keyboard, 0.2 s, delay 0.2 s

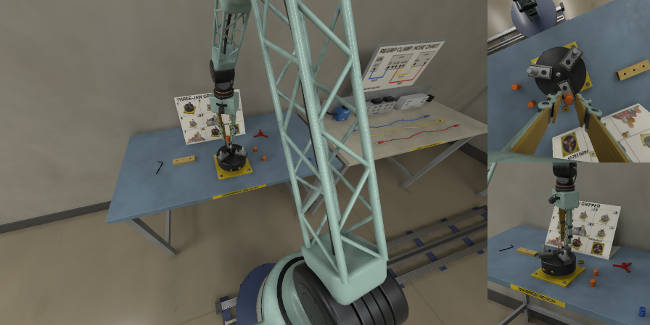R -90 581 724, 0 100 0, -97 0 26, 36. Camera 745, 0 74 67, 100 0 0

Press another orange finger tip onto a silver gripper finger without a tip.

> r4
